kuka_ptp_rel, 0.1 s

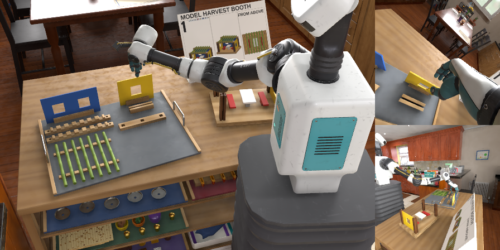R joints 36 43 55 9 -71 49, 482 -689 156, 5 2 -100, 35 -94 0, 27, tips 15 26 124, 20 68 125, 4 67 125, -12 68 122, -28 70 109. Torso joints 455. Base. Camera 294 766 1076, -1 -77 -64, -100 3 -2

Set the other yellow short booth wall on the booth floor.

PTP_REL {A1 0.03, A2 -0.01, A3 -0.20, A4 -0.01, A5 0.17, A6 -0.04}
GRIP(27.1)
